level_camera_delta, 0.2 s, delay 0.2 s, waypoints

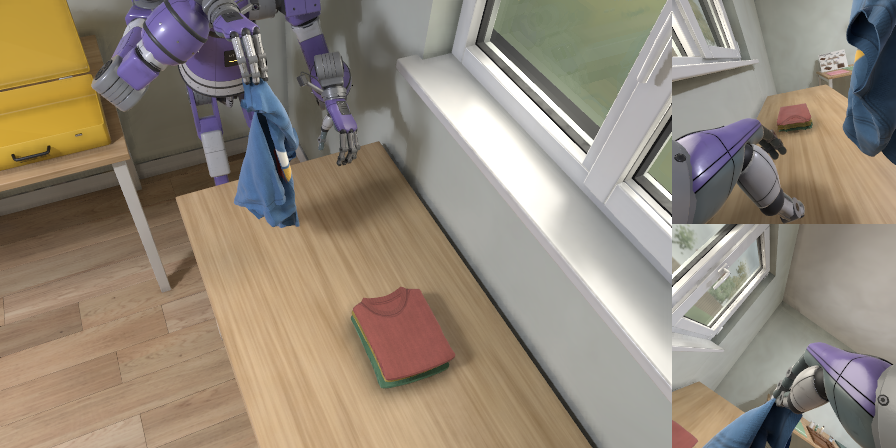R -127 663 912, 32 71 -62, 32 -70 -64, 0, tips 14 45 124, 22 50 126, 3 51 127, -13 47 121. L 22 1014 1070, -22 92 -33, -63 12 77, 69, tips 15 -6 124, 21 -89 126, 4 -90 125, -12 -90 122. Base. Camera 2013, 3 77 63, 100 -3 0

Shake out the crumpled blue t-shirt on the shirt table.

R506500488499506499500t506536480i496477488m502486492r500500500 L496496495489491509501t500500500i500500500m500500500r500500500
